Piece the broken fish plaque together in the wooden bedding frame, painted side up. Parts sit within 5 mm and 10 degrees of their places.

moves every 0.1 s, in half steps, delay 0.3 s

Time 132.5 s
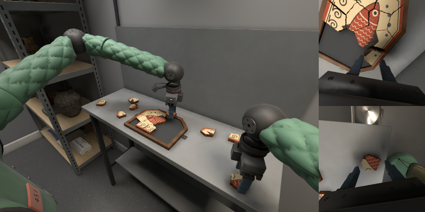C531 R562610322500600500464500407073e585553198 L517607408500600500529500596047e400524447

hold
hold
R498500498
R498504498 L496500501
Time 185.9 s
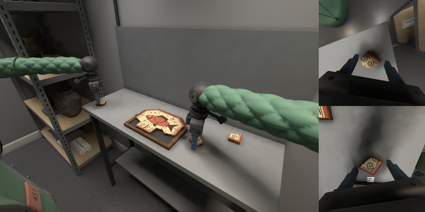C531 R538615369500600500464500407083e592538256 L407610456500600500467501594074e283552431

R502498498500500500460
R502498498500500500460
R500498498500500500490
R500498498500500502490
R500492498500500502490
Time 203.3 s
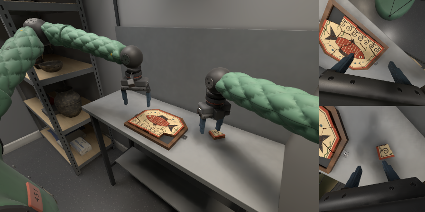C531 R549603371501600500598499519060e593543252 L473589406501600500402501522100e355514448

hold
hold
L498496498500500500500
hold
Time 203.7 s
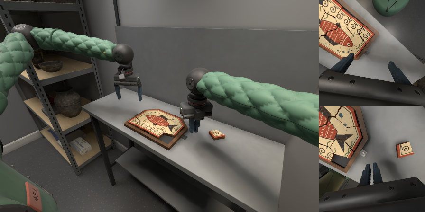C531 R535603370500600500598500517009e592541258 L464590418501600500402501522100e343518448

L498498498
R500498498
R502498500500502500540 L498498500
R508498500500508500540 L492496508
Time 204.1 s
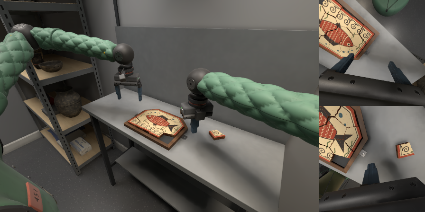C531 R536603371500600500598500518000e592541258 L464590418500600500402500522100e342518448

R524498505500518500540 L482496520
R552502513500538500540 L463498545
R578506520500556498540 L445498567
R593512521500568498530e501508496 L434498580e431532493
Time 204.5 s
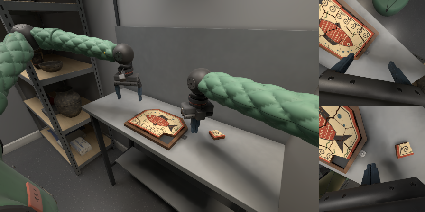C531 R536603371500600500599500516001e592542258 L464590418500600500402500522100e342518448

R588512520502566500500e502506498 L437498575e441528490
R569508514502550500500 L453498557e460522494
R547506508502534500500 L469498537
R523504503500516500500 L485498518
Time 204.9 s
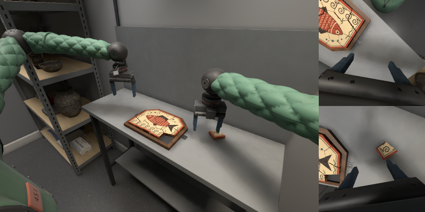C531 R549605374500600499599500484082e593543255 L455590430500600500402500522100e328524447

R508500500
R500496498500500498500
R498496498
hold
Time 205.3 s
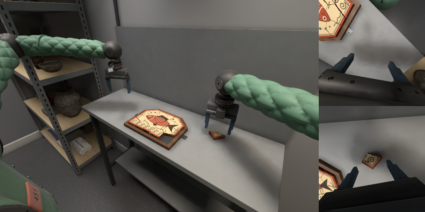C531 R563607377499600500588501452083e593544254 L446590442500600500402500522100e320527445

hold
hold
hold
hold
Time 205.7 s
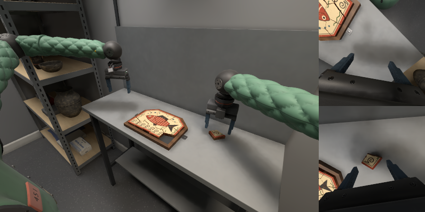C531 R563607377500600500588500452083e593544255 L446590442500600500402500522100e320527445

R501498496 L501496496
hold
R501498496
R500498498
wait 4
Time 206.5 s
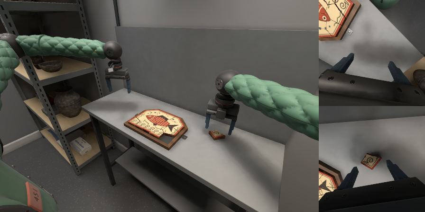C531 R563608377500600500588500452083e593544254 L447590441500600500402500522100e320527445

hold
R500502498
R500508498
R500516498
R500520498
R499522496
R499520496
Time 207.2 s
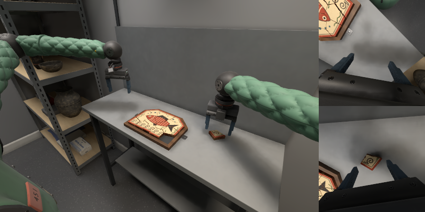C531 R563609377500600500588500452083e593544254 L447590441500600500402500522100e320527445

R500514498
R500506500
R500502500
hold
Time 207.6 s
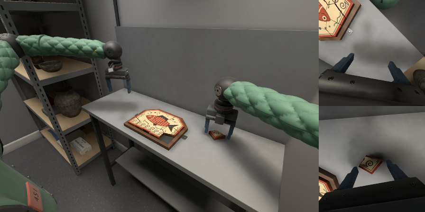C531 R563614377500600500588500452083e593547254 L447590441500600500402500522100e320527445

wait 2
R498496498500500500460
R498496498500500500460
R500498498502500500460
R500498498502500500460
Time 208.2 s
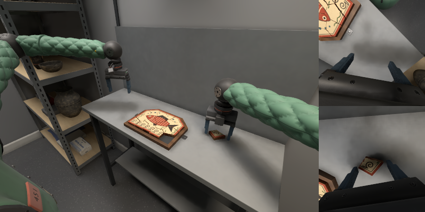C531 R564615377500600500588500452083e593547254 L447590441500600500402500522100e320527445

R500498498500500500490
R500498498500500500490
R500494498500500500490
R500484498
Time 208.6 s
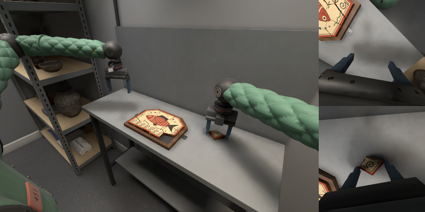C531 R563615377500600500588500452070e593547254 L447590441500600500402500522100e320527445

R498468498e498488509
R497452497e497480505
R481450496500494500500
R456462493500484500500
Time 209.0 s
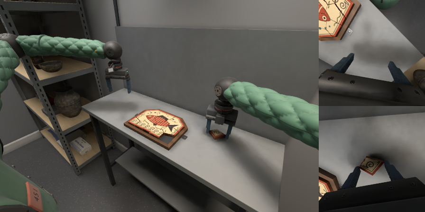C531 R564613377500600500588500452070e593547254 L447590441500600500402500522100e320527445

R422476488500472500500
R390488483500460500500e497492531
R373498481500454500500e495490542
R363504481498452500500
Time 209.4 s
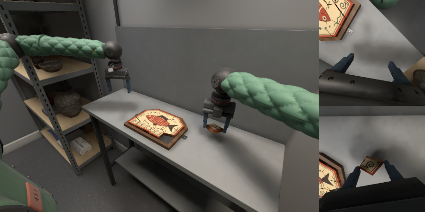C531 R557605376500600500591500459070e593543254 L447590441500600500402500522100e320527445

R369508482498454502500
R377514482500456502500
R402512484500464502500e492502555
R430508489500476500500e493500544
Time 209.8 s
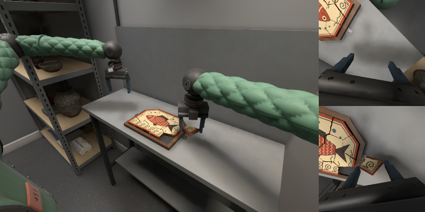C531 R529605373501600500600499492070e592540262 L446590441500600500402500522100e320527445

R459504491500486500500e494502530
R484502493
R495498497500498502500
hold
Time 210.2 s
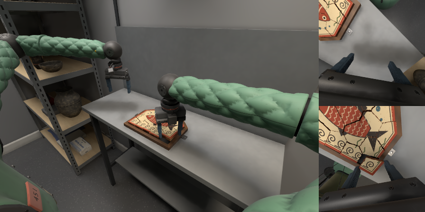C531 R510608370501600500599499515070e590540273 L446590442500600500402500522100e320527445

hold
hold
hold
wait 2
R500500498
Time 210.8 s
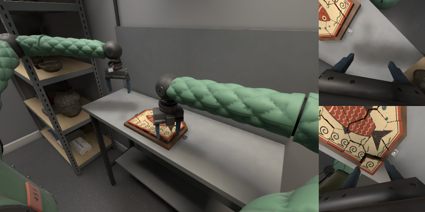C531 R509608370500600500599500517070e590540274 L446590442500600500402500522100e320527445

R500504498
R500508498500498500500
R500512498
R500512498
R500510500
R500504500
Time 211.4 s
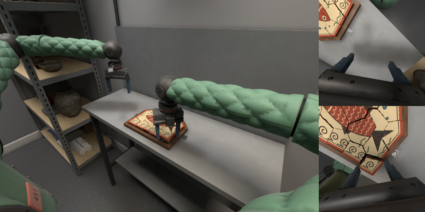C531 R509609370500600500599500517070e590541274 L446590442500600500402500522100e320527445

R500502498
R500504500
R501504504
R500504502
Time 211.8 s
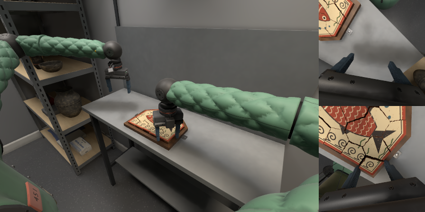C531 R509611370500600500598500518070e590542275 L446590442500600500402500522100e320527445

R500502500
R500502498
R501502496
hold
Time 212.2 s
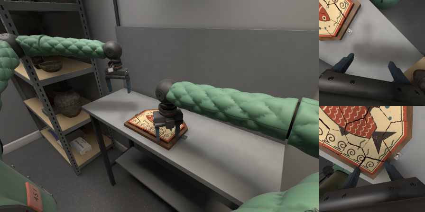C531 R509613371500600500598500518070e590543276 L446590442500600500402500522100e320527445

hold
hold
R499504496500500500510
R499504496500500500506
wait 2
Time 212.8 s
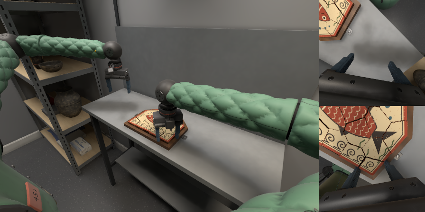C531 R509613371500600500598500518070e590543276 L446590442500600500402500522100e320527445

R500500500
R502496500500500500503
hold
hold
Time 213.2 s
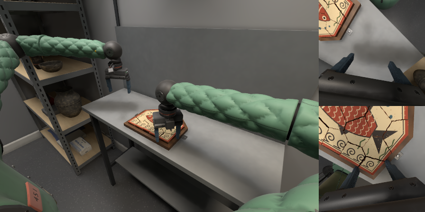C531 R509613371500600500598500518076e590543275 L447590442500600500402500522100e320527445

R500498498
R500494498
R500482498502500498500
R500454498
R498404498
R493366506e484438503
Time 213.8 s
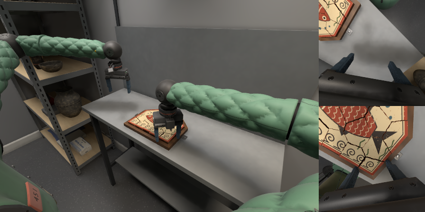C531 R509613371500600500598500518079e590543276 L446590442500600500402500522100e320527445

R475358528e476428530
R456370551500500500521e465432563
R442386572e454438590
R439410577e451452597
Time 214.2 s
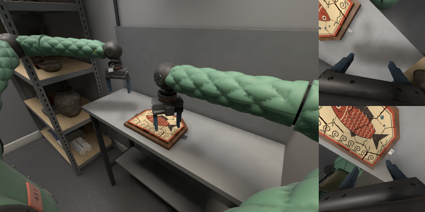C531 R508594372501600501598499518079e588534275 L446590442500600500402500522100e320527445

R448444563e460472580
R467476538e475490553
R485490518
R497496503
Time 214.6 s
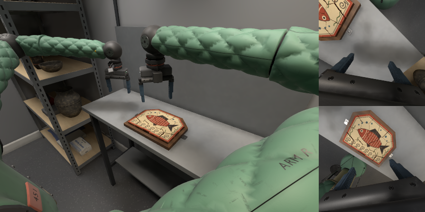C531 R499572384501600500598499518099e579519291 L446590442500600500402500522100e320527445

R498498498
hold
hold
hold
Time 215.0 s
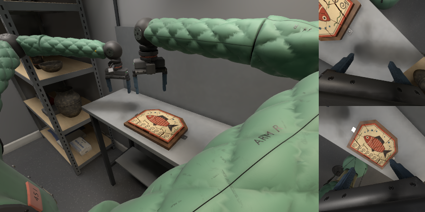C531 R493567392501600500598499518100e576517297 L447590441500600500402500522100e320527445

hold
hold
hold
R501498496
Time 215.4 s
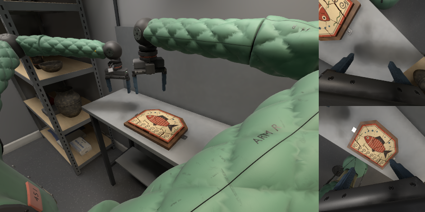C531 R493567392501600500598499518100e575517297 L446590442500600500402500522100e320527445

R503498495
hold
hold
hold
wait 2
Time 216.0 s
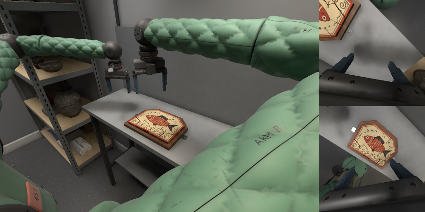C531 R493567392501600500598499518100e576517297 L446590442500600500402500522100e320527445

hold
hold
hold
hold
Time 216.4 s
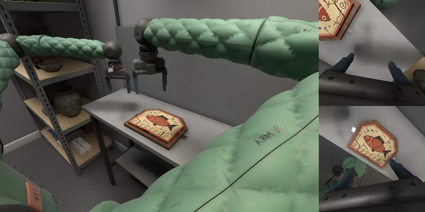C531 R493567392501600500598499518100e576517297 L446590442500600500402500522100e320527445

hold
hold
hold
hold
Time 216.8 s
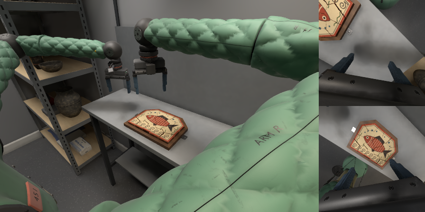C531 R493567392501600500598499518100e576517297 L446590442500600500402500522100e320527445

done
